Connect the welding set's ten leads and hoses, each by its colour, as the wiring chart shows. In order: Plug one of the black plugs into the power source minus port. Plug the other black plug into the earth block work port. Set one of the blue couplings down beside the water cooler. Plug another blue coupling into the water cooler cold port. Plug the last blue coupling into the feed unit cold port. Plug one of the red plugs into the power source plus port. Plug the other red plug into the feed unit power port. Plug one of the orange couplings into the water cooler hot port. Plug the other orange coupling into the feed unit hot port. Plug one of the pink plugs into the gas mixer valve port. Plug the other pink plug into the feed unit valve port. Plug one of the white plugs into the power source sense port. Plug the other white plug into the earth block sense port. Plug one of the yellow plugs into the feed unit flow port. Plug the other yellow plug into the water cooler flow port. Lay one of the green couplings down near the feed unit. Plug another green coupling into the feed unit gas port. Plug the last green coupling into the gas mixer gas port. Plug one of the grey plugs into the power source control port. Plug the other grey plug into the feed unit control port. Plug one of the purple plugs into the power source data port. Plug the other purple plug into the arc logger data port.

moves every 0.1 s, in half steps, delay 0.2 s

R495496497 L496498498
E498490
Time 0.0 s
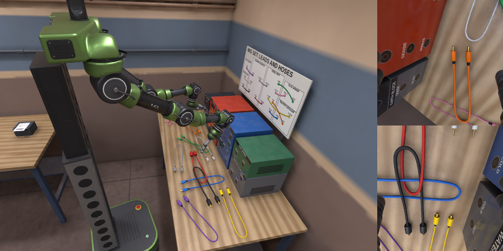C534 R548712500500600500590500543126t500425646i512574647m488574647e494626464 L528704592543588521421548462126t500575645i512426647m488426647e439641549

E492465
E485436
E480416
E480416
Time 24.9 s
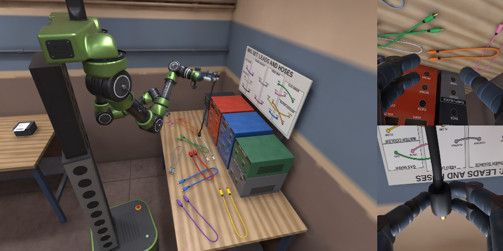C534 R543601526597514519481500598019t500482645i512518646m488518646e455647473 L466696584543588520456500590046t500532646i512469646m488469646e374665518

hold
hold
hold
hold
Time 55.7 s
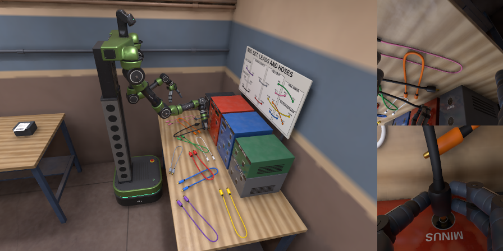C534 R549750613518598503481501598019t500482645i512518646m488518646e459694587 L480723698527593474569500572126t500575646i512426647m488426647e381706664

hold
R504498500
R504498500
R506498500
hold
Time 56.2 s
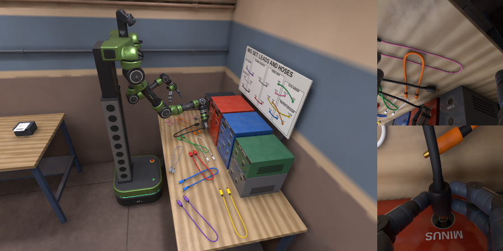C534 R549750613518598503481501598019t500482645i512518646m488518646e460693587 L479723698527593474569500572126t500575646i512426647m488426647e381706664

R508498500
hold
R500498498500500500500
hold
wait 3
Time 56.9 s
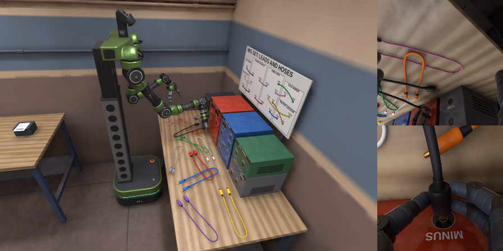C534 R549750613517598503481501598019t500482645i512518646m488518646e460693587 L479723698527593474569500572126t500575646i512426647m488426647e382706664

hold
R500498500502502498500
R502498500
hold
R504496500
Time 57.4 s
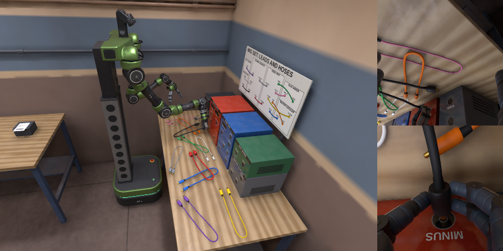C534 R549750613518598503481500598019t500482645i512518646m488518646e460693587 L479723698527593474569500572126t500575646i512426647m488426647e382706664

hold
R502498500
R500498498
R500500498
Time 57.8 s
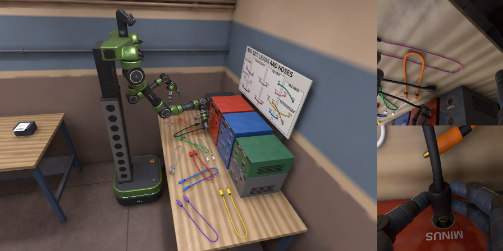C534 R549750613518598503481500598019t500482645i512518646m488518646e460693587 L479723698527593474569500572126t500575646i512426647m488426647e382706664

hold
R496498500
R498498502
R496496500
R496496498
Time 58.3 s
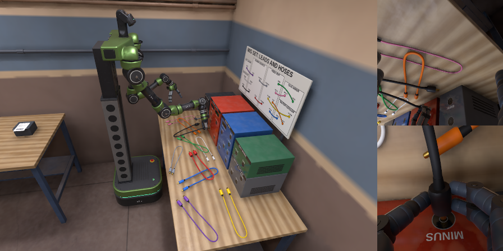C534 R549750613518598503481500598019t500482645i512518646m488518646e459694587 L480723698527593474569500572126t500575646i512426647m488426647e382706664

R498494498
R502496498
R504498498
R506498500
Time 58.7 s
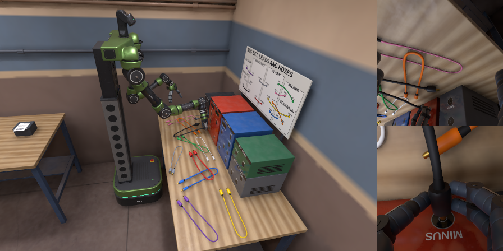C534 R549750613518598503481500598019t500482645i512518646m488518646e459694587 L480723698527593474569500572126t500575646i512426647m488426647e381706664

R506498500
R506498502
R506498500
R506498500
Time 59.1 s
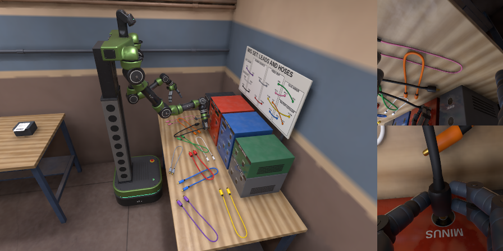C534 R550749613518598503481500598019t500482645i512518646m488518646e460693587 L479723698527593474569500572126t500575646i512426647m488426647e381706664

R506498500
R506498502
R506498502
R508498502
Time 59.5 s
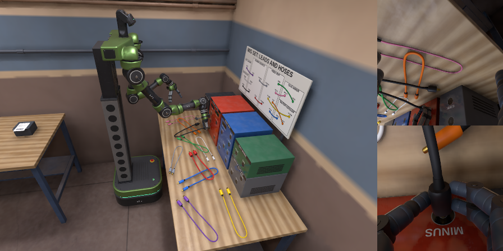C534 R550749613518598503481500598019t500482645i512518646m488518646e461693587 L479723698527593474569500572126t500575646i512426647m488426647e381706664

hold
R506498500
R506498500
hold
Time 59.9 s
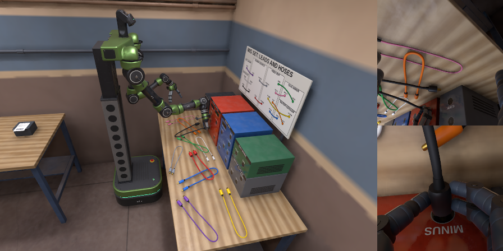C534 R551750614518598503481500598019t500482645i512518646m488518646e462692588 L479723698527593474569500572126t500575646i512426647m488426647e382706664

R506498500
R506498502
R508496502
hold
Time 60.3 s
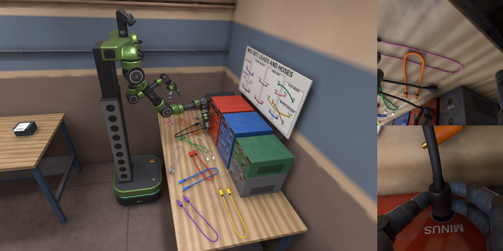C534 R552750614518598503481500598019t500482645i512518646m488518646e463692588 L479723698527593474569500572126t500575646i512426647m488426647e381706664

R508498502
R508498502
R510496501
hold
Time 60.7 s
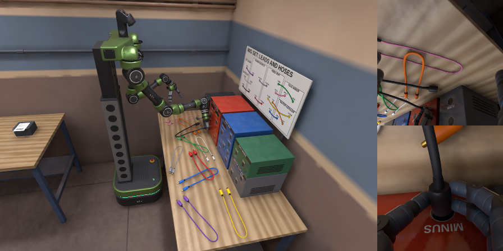C534 R552749614518598503481500598019t500482645i512518646m488518646e463691588 L479723698527593474569500572126t500575646i512426647m488426647e382706664

R510496501
hold
hold
hold
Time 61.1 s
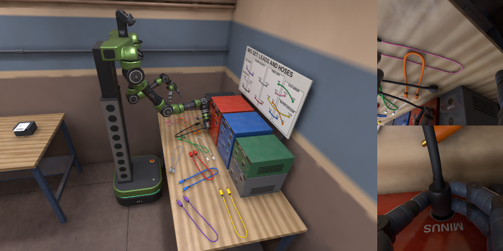C534 R552749614518598503481500598019t500482645i512518646m488518646e463691588 L479723698527593474569500572126t500575646i512426647m488426647e382706664

R500500500500500500500
hold
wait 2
R500498500
hold
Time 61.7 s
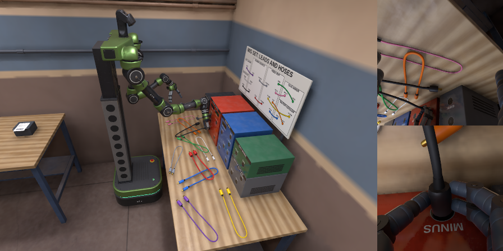C534 R552750614517598503481500598019t500482645i512518646m488518646e463691588 L480723698527593474569500572126t500575646i512426647m488426647e382706664

R502498500
hold
R504498500
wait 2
R506498500
hold
R508498500
hold
R510498499
hold
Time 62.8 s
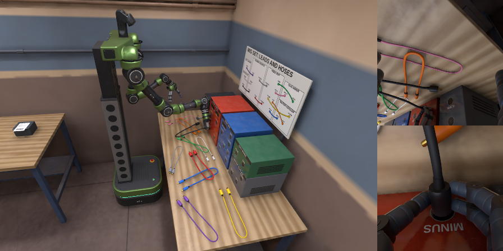C534 R552750614517599503481500598019t500482645i512518646m488518646e464691588 L479723698527593474569500572126t500575646i512426647m488426647e382706664

R510498501
R512498501
hold
R512496501
R514496501
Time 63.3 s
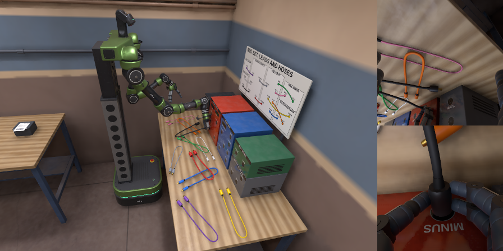C534 R552750614517599503481500598019t500482645i512518646m488518646e464690589 L479723698527593474569500572126t500575646i512426647m488426647e382706664

hold
hold
R510496499
R510496499
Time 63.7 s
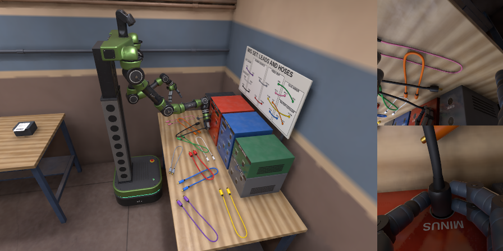C534 R553750614517599503481500598019t500482645i512518646m488518646e465690589 L479723698527593474569500572126t500575646i512426647m488426647e382706664

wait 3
R508498500
R506498500
R504496500
R502498500
R500498498
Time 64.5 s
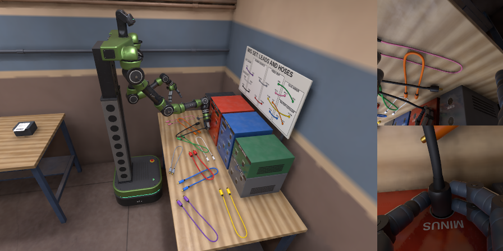C534 R553749614517599503481500598019t500482645i512518646m488518646e465690589 L479723698527593474569500572126t500575646i512426647m488426647e382706664

hold
R498498498
hold
hold
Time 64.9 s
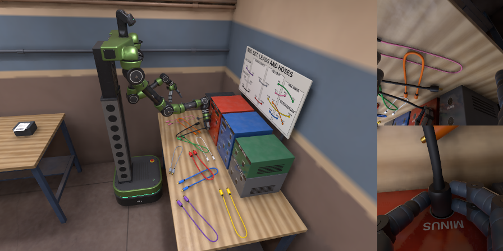C534 R553749614517598503481500598019t500482645i512518646m488518646e464690589 L480723698527593474569500572126t500575646i512426647m488426647e382706664

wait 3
R498498498
R496498498
R494498498
hold
hold
R494498498
hold
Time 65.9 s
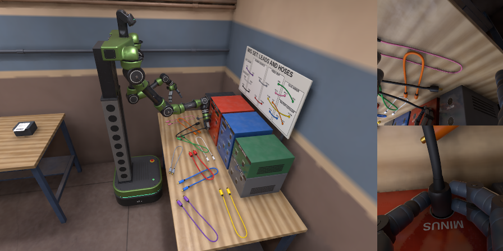C534 R553749614518598503481500598019t500482645i512518646m488518646e464691588 L480723698527593474569500572126t500575646i512426647m488426647e381706664

hold
hold
R498498498500500500500
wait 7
Rt500518493i500485494m500485495
Rt500505498i500495499m500496499
Rt500499500i500501500m500501500
Rt500498500i500502500m500502500
Rt500497500i500503500m500503500
Rt500495500i500504500m500504500
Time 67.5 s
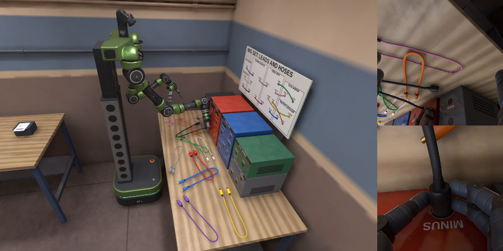C534 R553749614518598503481500598023t500480645i512520646m488520646e464691588 L479723698527593474569500572126t500575646i512426647m488426647e381706664

Rt500490500i500509500m500510500
Ri500507500m500507500
Rt500494500
Ri500502500
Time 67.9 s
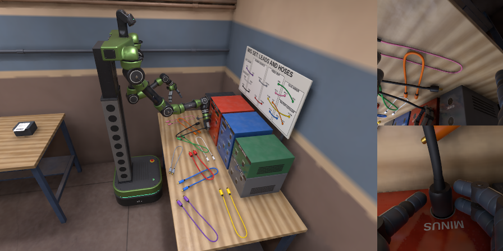C534 R553749614518598503481500598038t500472645i512527646m488528646e464691588 L479723698527593474569500572126t500575646i512426647m488426647e381706664

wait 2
R494492498
R490484499
R486468497
R484454499500498500500
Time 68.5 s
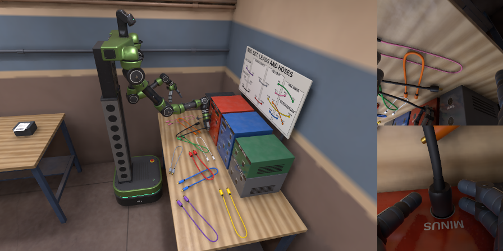C534 R553749614518598503481500598042t500470645i512529646m488529646e463691588 L480723698527593474569500572126t500575646i512426647m488426647e381706664

R477446509502490498500
R469450524502482498500
R462464536502476498500
R462476542502472498500t500501500
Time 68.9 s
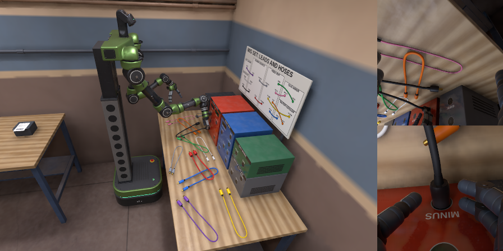C534 R550742615518598504479500598042t500470645i512529646m488529646e460693587 L480723698527593474569500572126t500575646i512426647m488426647e381706664

R463488546504470498500
R465496548504470498500
R465498548504470498500
R465500548504470498500
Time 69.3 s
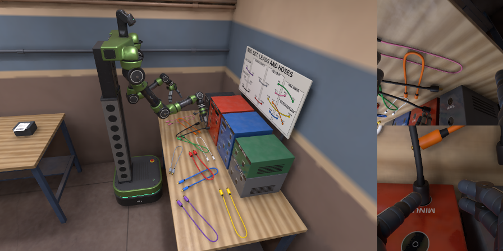C534 R544738621519598508464499593041t500470645i512529646m488529646e455696588 L479723698527593474569500572126t500575646i512426647m488426647e381706664

R465500548504470498500m500499500
R465500550504468498500
R465504550504468498500
R465510550504470498500
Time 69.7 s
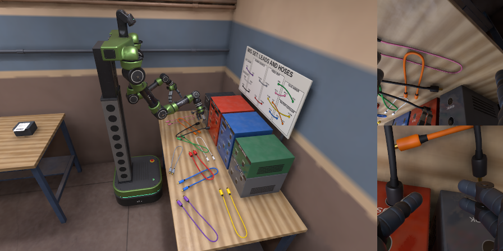C534 R539739629518598513449498586041t500471645i512529646m488529646e450698588 L479723698527593474569500572126t500575646i512426647m488426647e381706664

R467526548504472500500
R469542546504476500500
R478552535502482500500
R485558525
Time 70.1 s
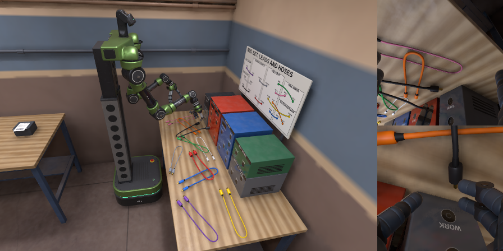C534 R534741638516597517435497576041t500471645i512529646m488528646e447699588 L479723698527593474569500572126t500575646i512426647m488426647e381706664

R493548514
R496534506
R498518502
hold
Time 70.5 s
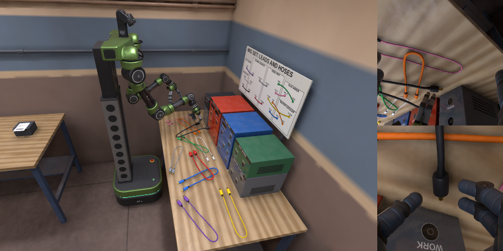C534 R531750642515597519431497572041t500471645i512529646m488528646e446699588 L479723698527593474569500572126t500575646i512426647m488426647e382706664

hold
hold
hold
R498502500500502500500i500499500
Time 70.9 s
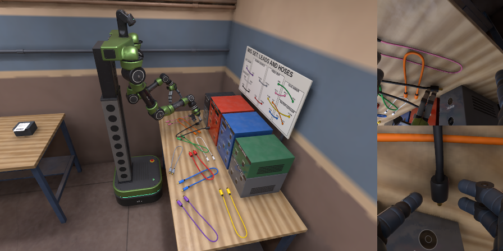C534 R531751642515597519431497572041t500471645i512529646m488528646e446699588 L479723698527593474569500572126t500575646i512426647m488426647e381706664

R498506500500504500500
R498508502500506500500t500502500m500499500
R500510502502508500500t500506499i500496499m500496499
R500512502502508498500t500501500i500499500m500499500
R502512502502510498500t500504499i500496499m500496499
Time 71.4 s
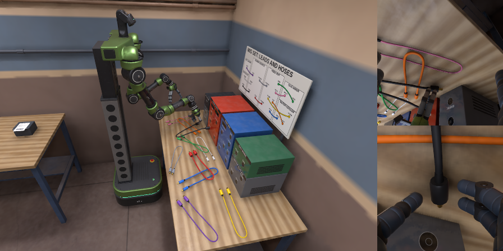C534 R531753643515597519433496574038t500472645i512527646m488527646e446699589 L479723698527593474569500572126t500575646i512426647m488426647e381706664

R502512502500510498500t500498501i500500501m500500501
R502512502500510500500
R500512502500508500500t500498501
R500512502
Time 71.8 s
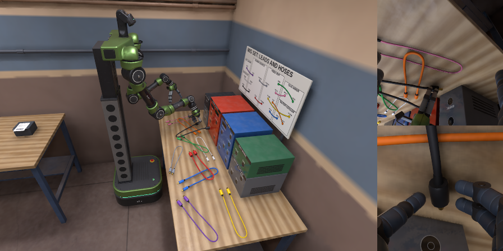C534 R532755643517597518437497578035t500473645i512526647m488526647e447698590 L479723698527593474569500572126t500575646i512426647m488426647e381706664

R498512500
R498512498
R498510498
R498508498
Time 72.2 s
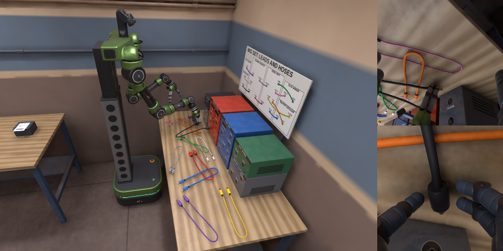C534 R532757644517597518439496579036t500473646i512526647m488526647e447698590 L479723698527593474569500572126t500575646i512426647m488426647e381706664

R498506498
R500506498
hold
R500504498
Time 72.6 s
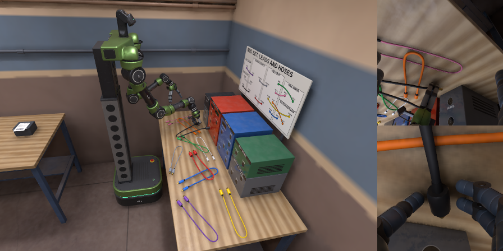C534 R532759644517597518439496579036t500473646i512526647m488526647e447698590 L479723698527593474569500572126t500575646i512426647m488426647e381706664

hold
R498498498
hold
hold
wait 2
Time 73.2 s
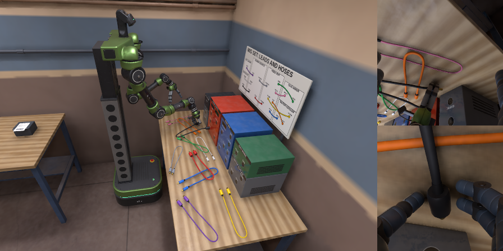C534 R532759644517597518439496579036t500473646i512526647m488526647e447698590 L480723698527593474569500572126t500575646i512426647m488426647e382706664

hold
Rt500504500i500496500m500496500
Rt500506500i500494500m500494500
hold
Rt500506500i500494500m500494500
Rt500506500i500494500m500494500
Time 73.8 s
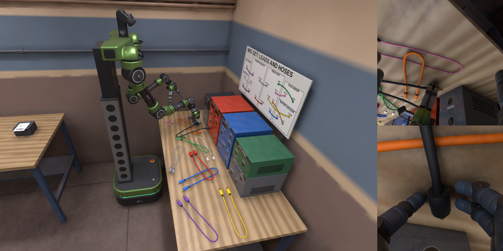C534 R532759644517597518439496579029t500477646i512523647m488523647e447698590 L479723698527593474569500572126t500575646i512426647m488426647e381706664

Rt500506500i500494500m500494500
Rt500500499i500494500m500499500
Rt500510496i500493497m500492497
Rt500520491i500485494m500484494
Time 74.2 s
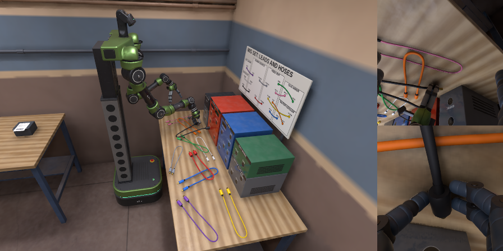C534 R532759644517597518439496579022t500480647i512519647m488519648e447698590 L479723698527593474569500572126t500575646i512426647m488426647e381706664

Rt500529485i500479490m500477490
Rt500528486
hold
Rt500524489i500480492m500479491
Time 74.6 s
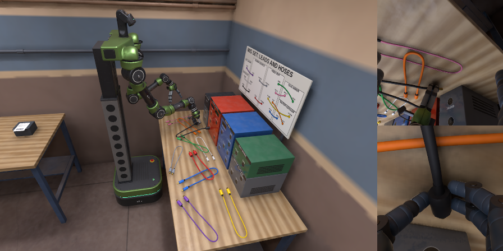C534 R532759644517597518439496579018t500482645i512517647m488518647e447698590 L480723698527593474569500572126t500575646i512426647m488426647e382706664

Rt500518493i500485494m500484494
hold
hold
R500496500500502500500
